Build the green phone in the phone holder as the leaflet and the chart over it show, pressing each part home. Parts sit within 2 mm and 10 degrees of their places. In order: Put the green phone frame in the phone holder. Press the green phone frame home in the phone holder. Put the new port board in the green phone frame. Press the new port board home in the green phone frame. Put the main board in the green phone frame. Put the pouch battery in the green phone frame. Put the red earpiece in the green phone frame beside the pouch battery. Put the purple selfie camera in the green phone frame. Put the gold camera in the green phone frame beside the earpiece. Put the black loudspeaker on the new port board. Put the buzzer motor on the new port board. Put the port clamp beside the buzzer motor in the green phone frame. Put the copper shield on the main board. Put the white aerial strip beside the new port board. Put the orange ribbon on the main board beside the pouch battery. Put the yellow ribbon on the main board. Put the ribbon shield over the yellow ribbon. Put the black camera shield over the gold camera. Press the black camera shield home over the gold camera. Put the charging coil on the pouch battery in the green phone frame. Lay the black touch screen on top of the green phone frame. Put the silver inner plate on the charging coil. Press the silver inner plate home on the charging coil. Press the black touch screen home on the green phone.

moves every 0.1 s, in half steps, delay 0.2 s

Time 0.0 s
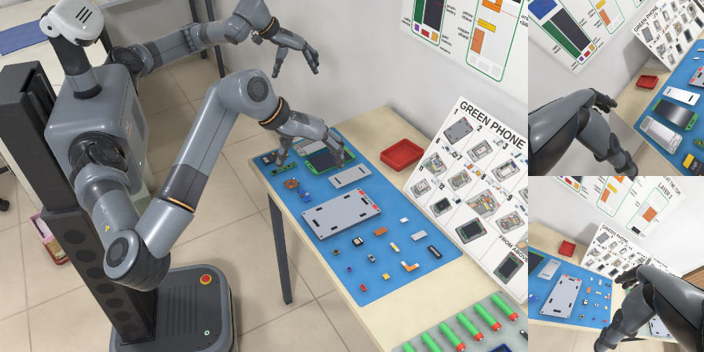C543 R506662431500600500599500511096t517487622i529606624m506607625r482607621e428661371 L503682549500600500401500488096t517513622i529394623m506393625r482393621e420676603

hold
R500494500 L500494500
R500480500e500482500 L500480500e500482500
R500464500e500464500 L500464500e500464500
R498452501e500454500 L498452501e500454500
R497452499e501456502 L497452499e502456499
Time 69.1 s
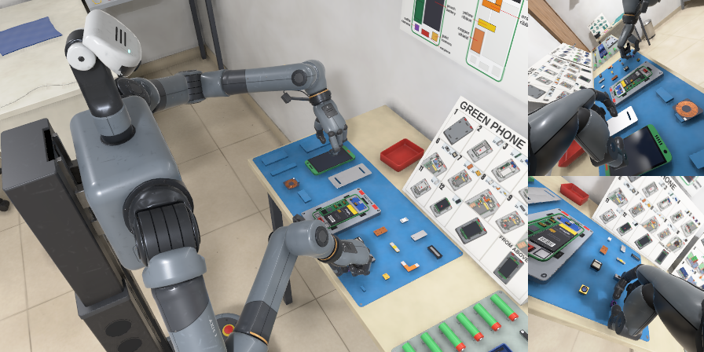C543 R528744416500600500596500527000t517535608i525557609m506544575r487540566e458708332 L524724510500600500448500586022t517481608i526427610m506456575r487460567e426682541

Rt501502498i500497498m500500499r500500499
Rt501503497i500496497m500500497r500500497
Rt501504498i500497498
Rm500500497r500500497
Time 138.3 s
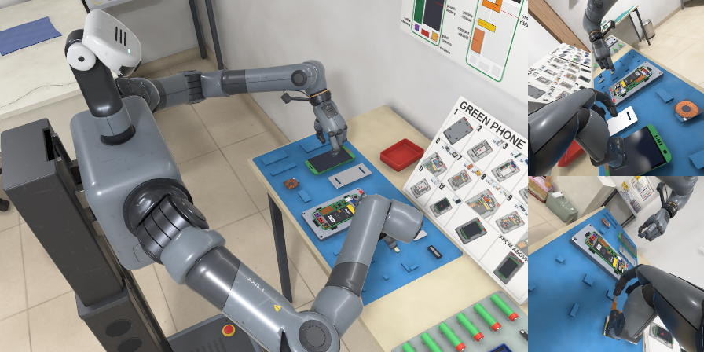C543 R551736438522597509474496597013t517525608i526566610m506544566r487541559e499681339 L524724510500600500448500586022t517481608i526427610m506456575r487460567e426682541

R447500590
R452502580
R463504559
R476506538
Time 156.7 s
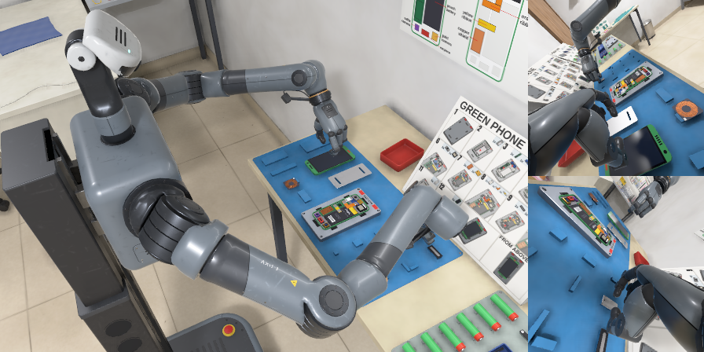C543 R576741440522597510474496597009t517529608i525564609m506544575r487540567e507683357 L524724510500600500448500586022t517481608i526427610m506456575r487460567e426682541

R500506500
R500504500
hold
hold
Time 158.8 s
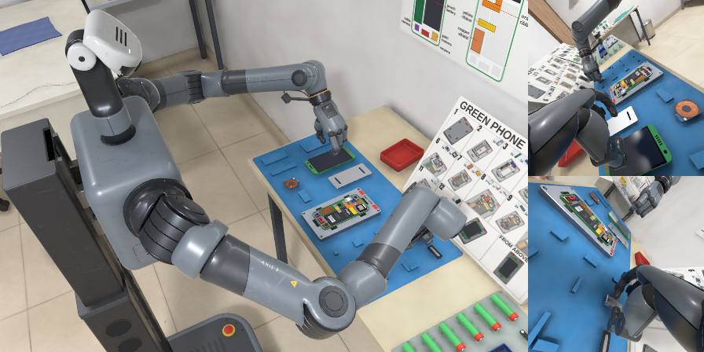C543 R575741440522597510474496597004t517531608i525559609m506544567r487541559e507684357 L524724510500600500448500586022t517481608i526427610m506456575r487460567e426682541

R409484554
R396492564
R390500565
R389500568501498502500
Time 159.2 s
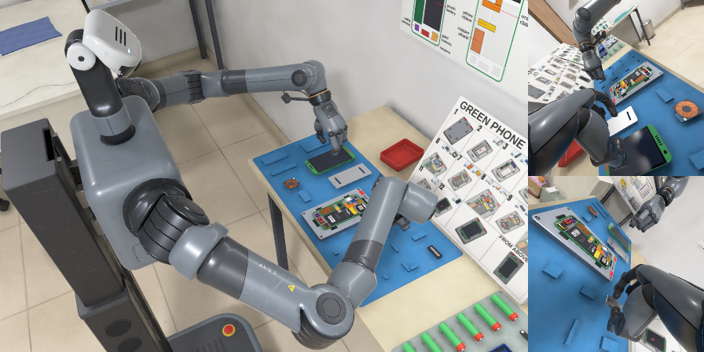C543 R560736449522597509475496597004t517531608i525559609m506544566r487541559e505683352 L524724510500600500448500586022t517481608i526427610m506456575r487460567e426682541

R395500562
R407502555
R428504543
R454506528
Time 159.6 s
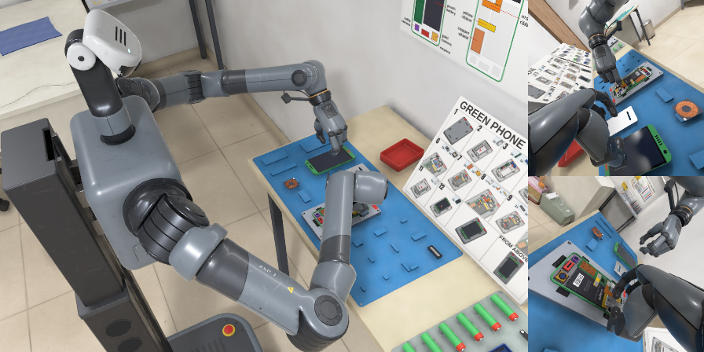C543 R538737463521597509474497596004t517531608i525559609m506544566r487541559e503687353 L524724510500600500448500586022t517481608i526427610m506456575r487460567e426682541

R478506513
R493504504
R498502501
hold
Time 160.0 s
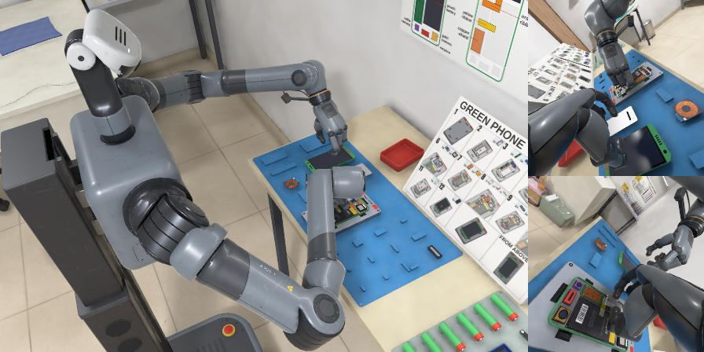C543 R529738469521597509474497596004t517531608i525559609m506544566r487541559e502691356 L524724510500600500448500586022t517481608i526427610m506456575r487460567e426682541

hold
R500500500
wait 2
R500504500500498500500
R498508501501496502500
R499510503
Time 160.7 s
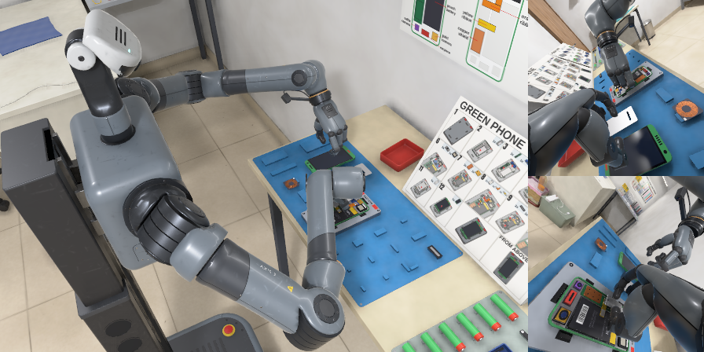C543 R529738469521597509474496596004t517531608i525559609m506544566r487541559e502691356 L524724510500600500448500586022t517481608i526427610m506456575r487460567e426682541

R501508502500498500500
R500506500
hold
R499502498
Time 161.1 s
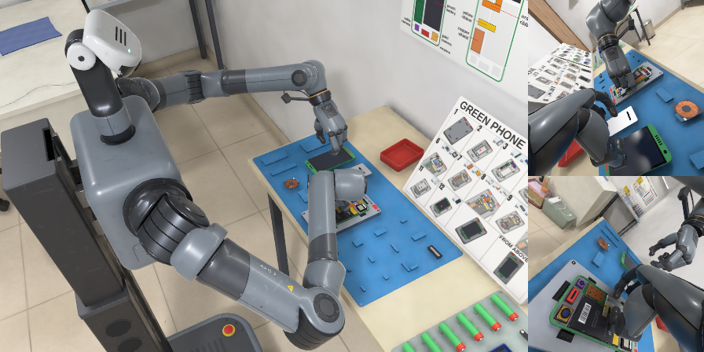C543 R529740469520597510472496596004t517531608i525559609m506544566r487541559e502692357 L524724510500600500448500586022t517481608i526427610m506456575r487460567e426682541

hold
R500502500
hold
Rt500503499i500497499m500500499r500501499
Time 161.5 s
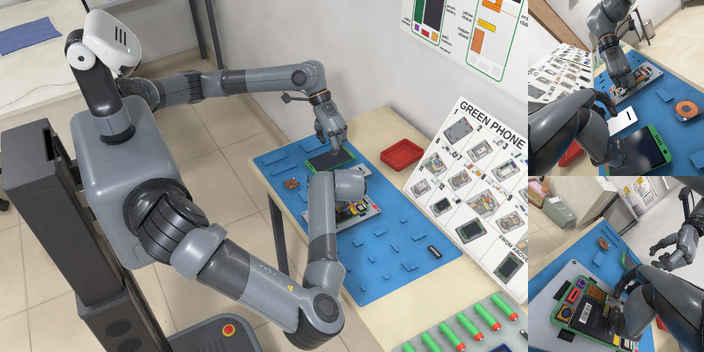C543 R529741469521597510472496596004t517531608i525559609m506544566r487541559e502692357 L524724510500600500448500586022t517481608i526427610m506456575r487460567e426682541

Rt500501500i500499500m500500499r500501500
Rt500499500i500501500m500500501r500499500
Rt500498500i500502500m500500501r500499501
Rt500497500i500503500
Rt500499500
R500498500i500502500m500500503r500500503
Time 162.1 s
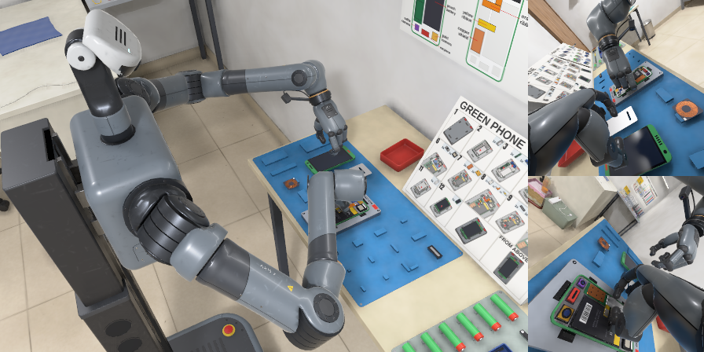C543 R529741469520597510472496596005t517530608i525560610m506544566r487541559e502692357 L524724510500600500448500586022t517481608i526427610m506456575r487460567e426682541

Rt500501500
R500498500m500500505r500499504
R500492500i500500499m500500505r500499504
R499486503m500500504r500500504
